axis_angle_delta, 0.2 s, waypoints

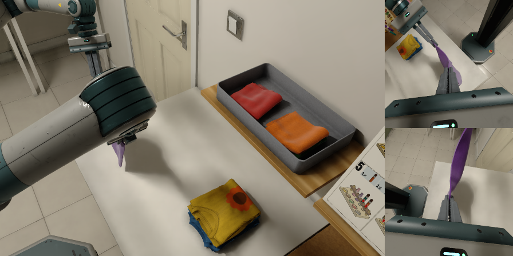R 501 -26 258, -2 53 -85, 100 1 -1, 3. L 522 153 365, -13 -43 -89, -84 52 -13, 3. Base. Camera 297 -793 1115, 37 58 -73, 84 -54 0

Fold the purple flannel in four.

right position: 0.1 -2.1 2.0; rotation: -1.00 -0.03 -0.03 13.3; gripper: 0.0
left position: -0.8 0.2 -2.5; rotation: -0.36 0.31 0.88 14.2; gripper: 0.0
base: 0.0 0.0 0.0
